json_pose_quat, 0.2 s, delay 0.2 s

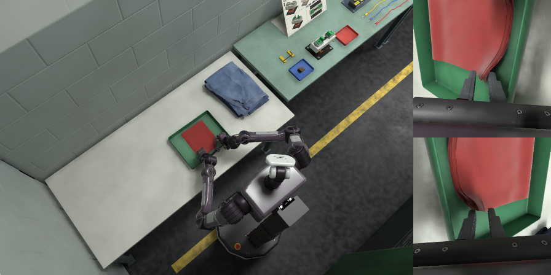R 533 -85 52, 57 7 -82, 82 1 58, 20. L 529 71 49, 57 -7 -82, -82 1 -57, 20. Base. Camera -49 501 2206, 28 -23 -93, -62 -78 1
{"right": {"position": [0.533, -0.085, 0.052], "rotation": [0.191, 0.661, 0.686, 0.236], "gripper": 0.020}, "left": {"position": [0.529, 0.071, 0.049], "rotation": [0.190, -0.663, 0.685, -0.236], "gripper": 0.020}, "base": [0.000, 0.000, 0.000]}

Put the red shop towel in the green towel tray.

{"right": {"position": [0.526, -0.086, 0.061], "rotation": [0.191, 0.662, 0.686, 0.236]}, "left": {"position": [0.523, 0.071, 0.056]}}
